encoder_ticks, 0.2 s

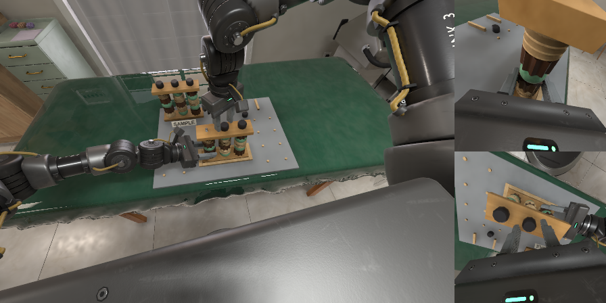R joints 117 13 -110 111 -68 19 158, 464 -91 208, 0 0 -100, -50 87 0, 42. L joints 66 32 -101 108 -7 -6 -117, 471 -39 68, 16 -90 -41, -99 -17 0, 45. Torso joints 682. Camera 117 -16 599, 52 -13 -84, -24 -97 0
3378,2194,795,3315,1280,2270,3842,42,2797,2409,895,3275,1966,1984,719,45,682

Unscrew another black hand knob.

3357,2195,792,3315,1279,2248,3892,42,2798,2406,894,3272,1962,1982,720,35,681
